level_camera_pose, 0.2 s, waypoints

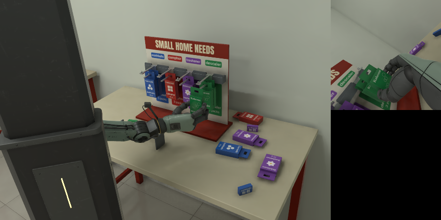R 77 594 1121, 58 -8 81, 81 3 -58, 52, tips 19 19 149, 31 91 150, 8 91 150, -13 52 67. Base. Camera 1522, -4 47 88, 100 9 0
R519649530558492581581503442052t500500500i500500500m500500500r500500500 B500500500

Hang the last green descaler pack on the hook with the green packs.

R520648531558492581581503442037t502516498i500492499m500492498
